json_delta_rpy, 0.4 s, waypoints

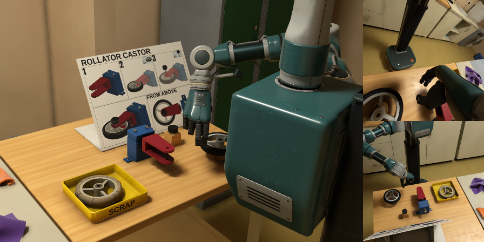R 422 -268 939, 11 -15 -98, -54 82 -19, 29, tips 15 25 124, 23 69 125, 6 69 125, -10 40 66, -21 39 59. Base. Camera -225 675 1538, 55 -71 -44, -78 -63 5

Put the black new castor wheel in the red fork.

{"arm": {"position": {"x": -13.3, "y": -57.8, "z": -30.1}, "rotation": {"roll": -0.5, "pitch": 0.0, "yaw": -15.7}, "thumb": {"thumb_x": 0.3, "thumb_y": 0.4, "thumb_z": 0.0}, "index": {"index_x": 0.0, "index_y": -0.7, "index_z": 0.0}, "middle": {"middle_x": 0.0, "middle_y": 0.1, "middle_z": 0.0}, "ring": {"ring_x": 0.0, "ring_y": 0.2, "ring_z": -0.5}, "little": {"little_x": 0.3, "little_y": 0.0, "little_z": 0.2}}, "base": {"forward": -0.1, "left": 0.0, "turn_left": 0.0}}
